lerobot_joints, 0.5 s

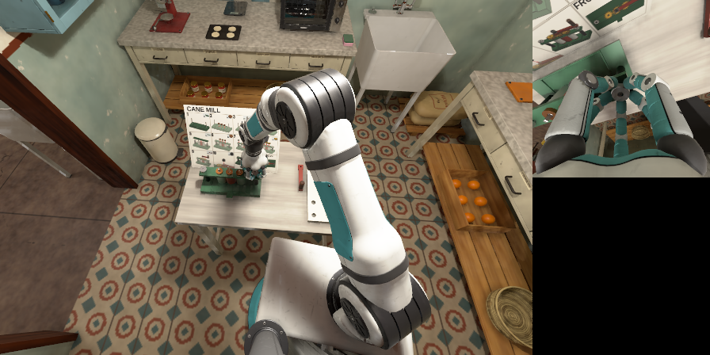R joints -39 48 98 0 34 -160, 483 347 107, 0 0 -100, -94 -34 0, 27, tips 0 -22 146, 19 -7 147, 12 16 147, -13 18 147, -22 -6 147. Torso joints 869. Base. Camera 7 203 926, 49 10 -87, 20 -98 0
{"j1.pos": -39.3, "j2.pos": 47.6, "j3.pos": 98.5, "j4.pos": -0.4, "j5.pos": 33.9, "j6.pos": -160.5, "grip.pos": 17, "thumb_x.pos": 0.0, "thumb_y.pos": -22.0, "thumb_z.pos": 146.2, "index_x.pos": 18.8, "index_y.pos": -6.8, "index_z.pos": 146.5, "middle_x.pos": 12.4, "middle_y.pos": 16.4, "middle_z.pos": 146.7, "ring_x.pos": -12.6, "ring_y.pos": 17.7, "ring_z.pos": 146.6, "little_x.pos": -21.6, "little_y.pos": -6.2, "little_z.pos": 146.8, "t1.pos": 868.8, "forward.pos": 0.0, "left.pos": 0.0, "turn_left.pos": 0.0}

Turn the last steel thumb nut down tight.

{"j1.pos": -39.4, "j2.pos": 47.6, "j3.pos": 98.5, "j4.pos": -0.4, "j5.pos": 33.8, "j6.pos": -107.8, "grip.pos": 6, "thumb_x.pos": 0.0, "thumb_y.pos": -12.3, "thumb_z.pos": 142.4, "index_x.pos": 5.4, "index_y.pos": -1.6, "index_z.pos": 138.9, "middle_x.pos": 3.5, "middle_y.pos": 4.8, "middle_z.pos": 139.1, "ring_x.pos": -3.5, "ring_y.pos": 4.2, "ring_z.pos": 139.2, "little_x.pos": -5.5, "little_y.pos": -2.4, "little_z.pos": 139.4, "t1.pos": 868.8, "forward.pos": 0.0, "left.pos": 0.1, "turn_left.pos": 0.0}
